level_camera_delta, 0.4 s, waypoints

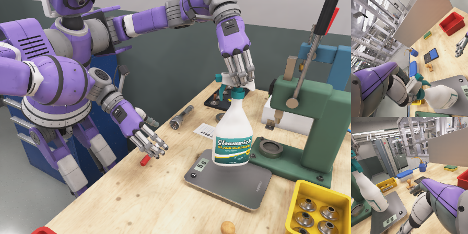R -46 411 574, 71 68 17, 23 0 -97, 96, tips 15 -13 123, 21 104 125, 4 106 125, -12 107 122. L 151 246 578, 35 94 -2, 6 0 100, 17, tips 16 -30 124, 20 -63 125, 5 -62 125, -12 -61 121. Camera 555, 0 52 85, 100 0 0

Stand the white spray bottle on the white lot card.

R500500500500501501500t500500500i500501500m500500500r500500500 L497500540500514500485t500459479i500526489m500513493r500506498
